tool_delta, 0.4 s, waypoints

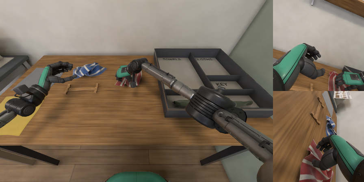R -75 482 532, 7 91 42, -99 0 17, 40, tips 15 20 124, 21 74 125, 4 74 125, -12 75 121, -27 77 110. L -302 317 412, 74 29 61, 44 49 -75, 40, tips 15 -19 125, 21 -74 125, 4 -74 125, -13 -75 121, -27 -77 109. Base. Head 0 43. Camera 536, 0 74 67, 100 0 0

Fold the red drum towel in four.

R509500532t500500500i500500500m500500500l500500500 L500500500500500500501t500500500i500501501r500500500l500500500 B500500500
